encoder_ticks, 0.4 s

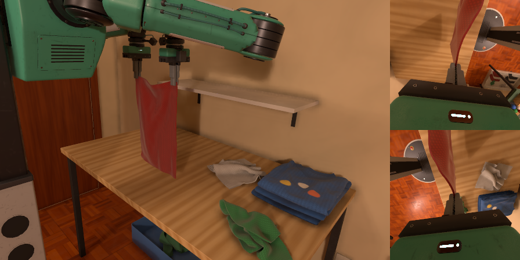R joints 76 38 -79 127 82 -98 -3, 433 -117 444, 1 0 -100, 100 0 1, 3. L joints 79 39 -83 127 84 -96 -2, 428 118 442, -1 1 -100, -100 0 1, 2. Torso joints 878. Base. Camera -223 -848 584, 69 65 -32, 69 -72 4
2914,2483,1147,3492,2979,933,2014,3,2951,2487,1104,3492,3006,960,2022,2,878,0,0,2048

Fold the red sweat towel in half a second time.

2909,2492,1146,3495,2974,936,2009,0,2947,2496,1102,3494,3001,962,2017,0,878,0,0,2048
